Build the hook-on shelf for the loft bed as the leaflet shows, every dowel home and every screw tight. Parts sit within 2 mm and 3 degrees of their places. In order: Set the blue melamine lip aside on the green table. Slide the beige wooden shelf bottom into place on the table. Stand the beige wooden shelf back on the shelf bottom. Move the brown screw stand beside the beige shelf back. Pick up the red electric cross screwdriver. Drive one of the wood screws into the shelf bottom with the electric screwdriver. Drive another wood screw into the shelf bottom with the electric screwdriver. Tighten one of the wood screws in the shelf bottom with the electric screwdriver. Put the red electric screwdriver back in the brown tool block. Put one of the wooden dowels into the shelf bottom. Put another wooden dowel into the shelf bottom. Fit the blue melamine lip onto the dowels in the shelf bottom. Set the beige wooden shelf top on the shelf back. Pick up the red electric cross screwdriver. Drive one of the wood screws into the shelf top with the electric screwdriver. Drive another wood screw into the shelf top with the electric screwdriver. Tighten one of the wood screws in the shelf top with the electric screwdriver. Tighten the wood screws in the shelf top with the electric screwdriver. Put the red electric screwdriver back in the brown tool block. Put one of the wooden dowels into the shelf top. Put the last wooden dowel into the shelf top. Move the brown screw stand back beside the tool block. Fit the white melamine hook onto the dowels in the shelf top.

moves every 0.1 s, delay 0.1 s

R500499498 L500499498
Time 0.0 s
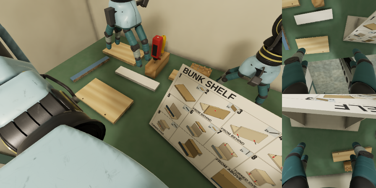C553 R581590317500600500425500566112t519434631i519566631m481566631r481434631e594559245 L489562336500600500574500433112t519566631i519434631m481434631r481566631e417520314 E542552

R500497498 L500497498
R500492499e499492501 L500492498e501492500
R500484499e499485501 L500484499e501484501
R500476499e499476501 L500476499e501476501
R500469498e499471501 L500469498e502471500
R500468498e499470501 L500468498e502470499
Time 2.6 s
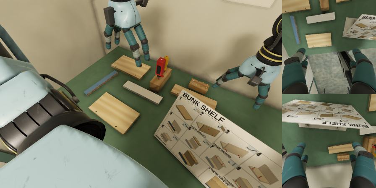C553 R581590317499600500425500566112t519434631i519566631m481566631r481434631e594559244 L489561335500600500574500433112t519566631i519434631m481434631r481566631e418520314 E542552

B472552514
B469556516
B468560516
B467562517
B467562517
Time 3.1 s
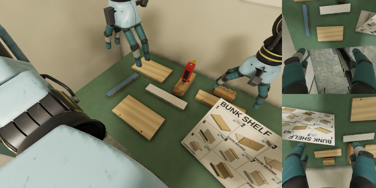C553 R581589317500600500425500566112t519434631i519566631m481566631r481434631e594559245 L489562335500600500574500433112t519566631i519434631m481434631r481566631e417520314 E542552

B467561517
B469558516
B472554515
B475548513
B478541511
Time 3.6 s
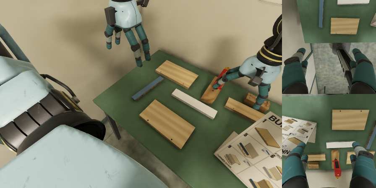C553 R582589317500600500425500566112t519434631i519566631m481566631r481434631e598559244 L490562335501600500574499433112t519566631i519434631m481434631r481566631e421520314 E542552

B483532509
B488523507
B493514504
hold
hold
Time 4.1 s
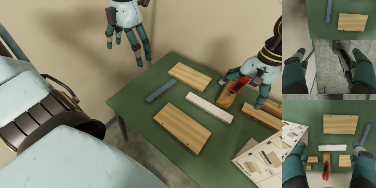C553 R582589316500600500425500566112t519434631i519566631m481566631r481434631e596559244 L490562335501600500574499433112t519566631i519434631m481434631r481566631e419519314 E542552

hold
hold
hold
L491509502t500497500i500503500m500503500r500497500
L486520506500501500500t500493502i500510503m500510503r500490503
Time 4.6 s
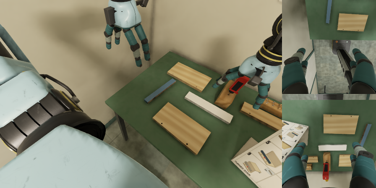C553 R581589317500600500425500566112t519434631i519566631m481566631r481434631e594559245 L489562336500600500574499433112t519566631i519434631m481434631r481566631e417520314 E542552

L477535511t500496500i500504500m500504500r500496500
L471546515500502500500t500491499i500509499m500509499r500491499e476554509
L472555518500502500500t500492501i500512502m500512502r500488502e478550504
L477560520501503501500t500479502i500532502m500532502r500468502
L485563522501503501500t500497499i500502499m500502499r500498499
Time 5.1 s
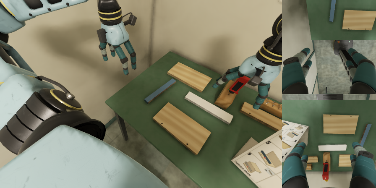C553 R581589317500600500425500566112t519434631i519566631m481566631r481434631e594559245 L479581343502600499573498432081t519550633i519453634m481453634r481547634e408538316 E542552

L493564523t500496498i500500497m500500497r500500497
L503563523501503501500t500501499i500496498m500496498r500504498
L511562523t500485500i500521498m500521498r500479498
R500500499 L518561524502503500500t500496500i500506499m500506499r500494499
L524560524t500497499i500502499m500502499r500498499
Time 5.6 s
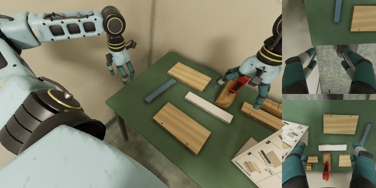C553 R581590317500600500425500566112t519434631i519566631m481566631r481434631e594559245 L479605352500600498570499429061t519540632i519463632m481463632r481537632e409545320 E542552

L530558525502502499500t500499499i500501499m500501499r500499499
L536556524t500493499i500510499m500510499r500490499e540580517
L540553523501502500500t500497500i500504500m500504500r500496500
L542551523t500488498i500516497m500516497r500484497
L545548521502502500500t500500501i500496500m500496500r500504500
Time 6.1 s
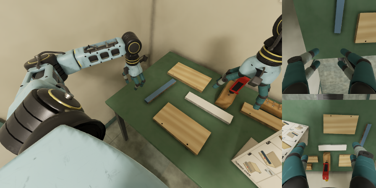C553 R581590316500600500425500566112t519434631i519566631m481566631r481434631e594559245 L493629363501600498568498427051t519536631i519468631m481468631r481532631e422576329 E542552

L549545520502502500500t500502501
L552542518t500505501
L553540516502502500500
L547534513
L537526510
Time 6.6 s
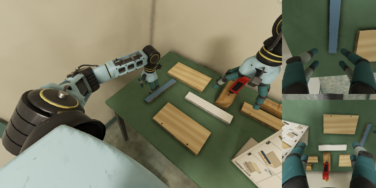C553 R581590316500600500425500566112t519434631i519566631m481566631r481434631e594559245 L515649372500600498566499425055t519536631i519465631m481465631r481535631e451593331 E542552

L522515505
L510507502502501499500
hold
hold
hold
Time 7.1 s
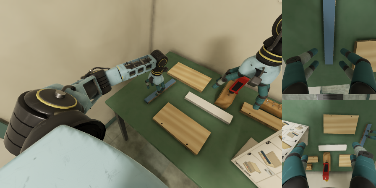C553 R581590316500600500425500566112t519434631i519566631m481566631r481434631e594559245 L521653373500600499565499424055t519536631i519465631m481465631r481535631e457595331 E542552

hold
hold
hold
L500498498
L500498497
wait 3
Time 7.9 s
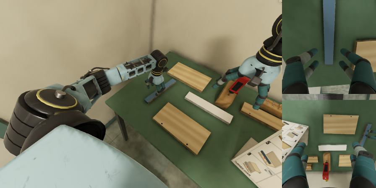C553 R581590316500600500425500566112t519434631i519566631m481566631r481434631e594559245 L521653373501600500565499424055t519536631i519465631m481465631r481535631e456595331 E542552

L500505499500499500500
L500511499
L500520499
L501524499
L501525498
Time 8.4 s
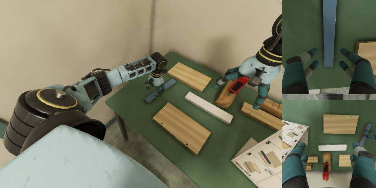C553 R581590316500600500425500566112t519434631i519566631m481566631r481434631e594559245 L521658373501600500566499425055t519536631i519465631m481465631r481535631e457596331 E542552

L501523498
L500520499
L500517499
L500514499
L500510498
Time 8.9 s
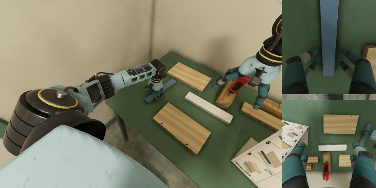C553 R581590316500600500425500566112t519434631i519566631m481566631r481434631e594559245 L521667373500600499566499425055t519536631i519465631m481465631r481535631e460598329 E542552

L500506498
hold
hold
hold
Lt500495500i500505500m500505500r500495500
hold
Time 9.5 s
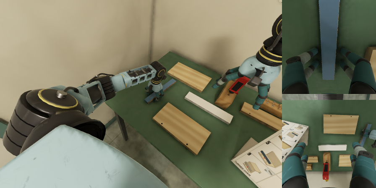C553 R581590316500600500425500566112t519434631i519566631m481566631r481434631e594559245 L521669373501600500566499425055t519536631i519465631m481465631r481535631e461599328 E542552

Lt500495500i500505500m500505500r500495500
Lt500495500i500505500m500505500r500495500
Lt500495500i500505500m500505500r500495500
Lt500495500i500505500m500505500r500495500
Lt500494500i500505500m500505500r500495500
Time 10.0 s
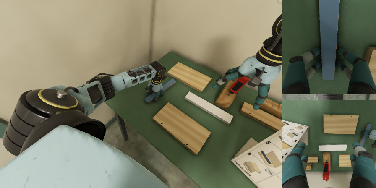C553 R581590316500600500425500566112t519434631i519566631m481566631r481434631e594559245 L521669373501600500566499425038t519527631i519473631m481473631r481527631e461599328 E542552

Lt500494500i500505500m500505500r500495500
Lt500494500i500505500m500505500r500495500
Lt500499499i500499500m500499500r500495500
Lt500492497i500510497m500510497r500490497
Lt500478490i500533485m500533485r500469485
Lt500466482i500549468m500549468r500455469
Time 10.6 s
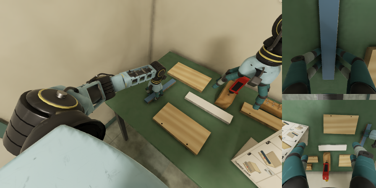C553 R581590316500600500425500566112t519434631i519566631m481566631r481434631e594559245 L521669373501600500566499425030t519522631i519475631m481475631r481522631e461599328 E542552

Lt500464478i500551461m500551461r500452463
Lt500465479
hold
Lr500453464
L500494499
L500487499
L500477499
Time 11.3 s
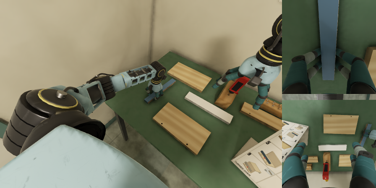C553 R581590316500600500425500566112t519434631i519566631m481566631r481434631e594559245 L521669373501600500566499425026t519520630i519477631m481477631r481520630e461599328 E542552

L499468499e493490508
L499464499
L499466499
L500475499
L500485498
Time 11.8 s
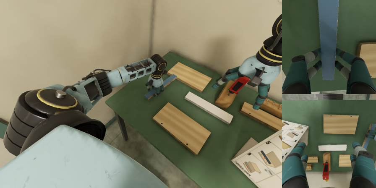C553 R581590316500600500425500566112t519434631i519566631m481566631r481434631e594559245 L521658373501600500566500425026t519520630i519477631m481477631r481520630e457596331 E542552

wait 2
L500499499
Lt500466481
hold
R498500499501499501500
R494502500502495504500
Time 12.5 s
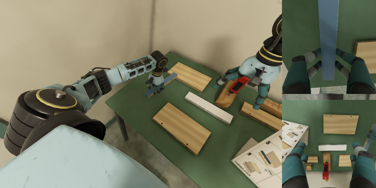C553 R581590316500600500425500566112t519434631i519566631m481566631r481434631e594559245 L521654373501600500566499425026t519520630i519477631m481477631r481520630e457595331 E542552

R487504503505489509500e502503499
R479505506508483514500e504505495
R470505508512477519500e507506492
R461503509517473524500e509509490
R453499509523469529500e512512487
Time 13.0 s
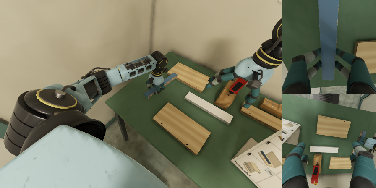C553 R575592319486599506416485552112t519434631i519566631m481566631r481434631e595561243 L521655373501600500566499425026t519520630i519477631m481477631r481520630e457595331 E542552

R446490509529468534500e513514484
R443480508535469538500e514517481
R444466507541473541500e514518478
R452453506547480543500e515519475
R466441507550490543500e515520472
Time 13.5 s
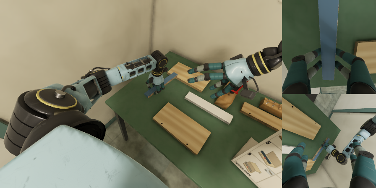C553 R551586324437573526423436497112t519434631i519566631m481566631r481434631e600566237 L521654373501600500566499425026t519520630i519477631m481477631r481520630e457595331 E542552

R486435510551503543500e515521470
R509434513547516540500e514521468
R533439517540529536500e512520468
R553449518529538532500e510517468
R567462518517543527500e508514470
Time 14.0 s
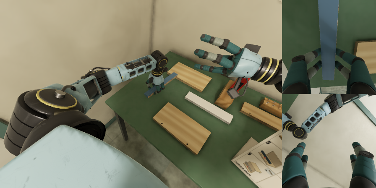C553 R545558330418500557462425446112t519434631i519566631m481566631r481434631e606572225 L521654373500600500566499425026t519520630i519477631m481477631r481520630e457595331 E542552

R572475515505543523500e507510474
R570485511494539520500
R561495505485531518500e505504482
R547502499479523515500e504501486
R533512494474515512500e504498488
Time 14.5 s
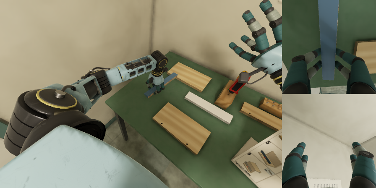C553 R574546338466475591460417462112t519434631i519566631m481566631r481434631e610575214 L521654373500600500566499425026t519520630i519477631m481477631r481520630e457595331 E542552

R519523489469507507500e503498490
R507535483464500502500e503496493
R497547476459492496500e502495496
R490553468458484492500e502495500
R487552460459477489500e500496503
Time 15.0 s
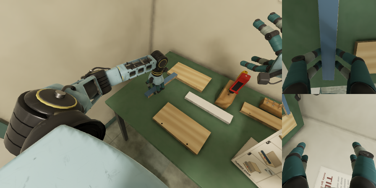C553 R584558334478516596466406507112t519434631i519566631m481566631r481434631e611574209 L521654373500600500566499425026t519520630i519477631m481477631r481520630e457595332 E542552

R486547454463472489500
R487537451468469490500e499497507
R488529450473468492500 Lt500467482i500551460m500551460
R490520451478469494500
R492512453482470496500e498498509
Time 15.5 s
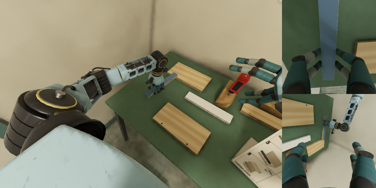C553 R578578315453563562444424534112t519434631i519566631m481566631r481434631e611573210 L521654373500600500566499425026t519520630i519477631m481477631r481520630e457595332 E542552

R494506458486473498500
R495502464489477500500
R497501471491481500500
R498500479494486500500
R499499487496492500500
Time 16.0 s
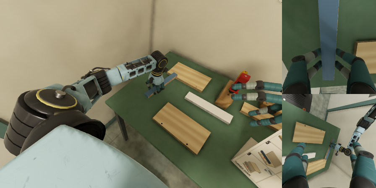C553 R574582297438573528431432524112t519434631i519566631m481566631r481434631e611573211 L521654373500600500566499425026t519520630i519477631m481477631r481520630e457595331 E542552

hold
R500499498499499500500
R500500499
hold
hold
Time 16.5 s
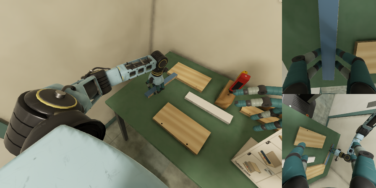C553 R574582294436574521429433521112t519434631i519566631m481566631r481434631e611573212 L521654373500600500566499425026t519520630i519477631m481477631r481520630e457595331 E542552

hold
hold
R499499498
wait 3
R495520499t500508500i500492500m500492500r500508500 L500497497501504498500
R491537500t500512500i500488500m500488500r500512500 L501496496501509497500
R491537500t500511500i500489500m500489500r500511500 L503495494501515495500
